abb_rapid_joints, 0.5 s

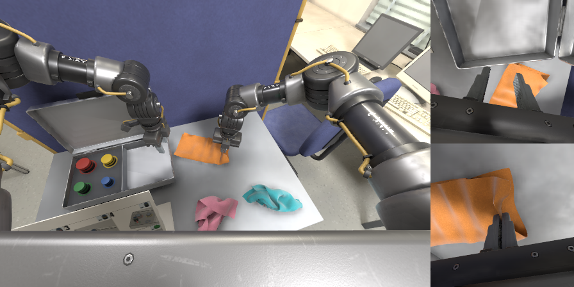R joints 87 5 -119 85 -55 -1 1, 511 -39 37, 1 10 -99, -18 -98 -10, 3. L joints 101 27 -119 112 -64 0 80, 473 205 131, 0 1 -100, 100 -5 0, 40. Torso joints 785. Base. Head 0 56. Camera 121 0 669, 56 0 -83, 0 -100 0
T_ROB_R: MoveAbsJ [86.7,4.7,-118.6,85.2,-55.2,-0.7,1.4], vmax, fine, tool0;
T_ROB_R: g_MoveTo 2.5;
T_ROB_L: MoveAbsJ [100.6,26.8,-119.4,112.3,-64.1,-0.5,80.0], vmax, fine, tool0;
T_ROB_L: g_MoveTo 40.0;
Set_torso [785.2];
Set_base [0.0,0.0,0.0];
Set_head [-0.1,56.2];

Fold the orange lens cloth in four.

T_ROB_R: MoveAbsJ [85.0,4.1,-119.3,83.2,-54.2,-1.3,0.2], vmax, fine, tool0;
T_ROB_R: g_MoveTo 1.6;
